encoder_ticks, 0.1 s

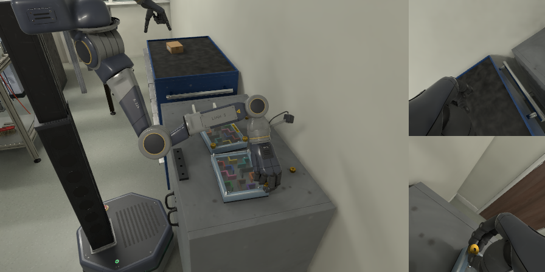R joints 62 42 -46 72 -7 -97 79, 430 -573 51, 0 0 -100, -21 -98 0, 9, tips 14 34 123, 25 59 125, 6 57 125, -10 43 56, -22 42 50. L joints 87 93 -65 122 88 -77 30, 402 292 302, 0 0 -100, -99 12 0, 71, tips 15 12 123, 15 -104 124, 6 -44 74, -10 -41 66, -21 -39 60. Torso joints 690. Base. Camera 17 -979 643, 36 72 -60, 90 -45 0
2753,2525,1519,2871,1966,948,2946,9,14,34,123,25,59,125,6,57,125,-10,43,56,-22,42,50,3040,3104,1305,3435,3044,1171,2390,71,15,12,123,15,-104,124,6,-44,74,-10,-41,66,-21,-39,60,690,0,0,2048

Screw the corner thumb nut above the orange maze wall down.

2703,2552,1552,2811,1952,898,3038,0,19,63,110,20,43,119,5,46,119,-10,42,56,-22,42,50,3040,3104,1305,3436,3044,1171,2391,71,15,13,123,15,-106,124,6,-44,75,-10,-41,66,-21,-39,60,690,0,0,2048
